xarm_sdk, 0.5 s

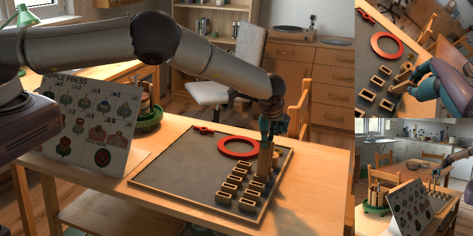R 529 -499 152, 0 0 -100, 100 -1 0, 7, tips 15 35 124, 23 57 126, 7 58 125, -10 41 64, -22 39 58. Base. Camera -425 -663 651, 82 39 -41, 43 -90 1
arm.set_servo_cartesian([528.8, -498.5, 152.0, 180.0, 0.1, 89.1])
arm.set_gripper_position(65)
arm.move_thumb(14.6, 35.2, 124.5)
arm.move_index(23.5, 57.3, 125.7)
arm.move_middle(6.6, 57.9, 125.3)
arm.move_ring(-10.2, 40.6, 64.5)
arm.move_little(-21.6, 39.2, 58.0)
base.move(0.0, 0.0, 0.0)

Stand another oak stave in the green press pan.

arm.set_servo_cartesian([531.8, -424.9, 211.5, 180.0, 0.1, 89.2])
arm.set_gripper_position(0)
arm.move_thumb(15.5, 38.3, 123.7)
arm.move_index(23.1, 55.5, 125.1)
arm.move_middle(6.6, 56.8, 124.8)
arm.move_ring(-10.3, 40.7, 64.6)
arm.move_little(-21.3, 39.2, 58.2)
base.move(-0.1, -0.1, 0.0)
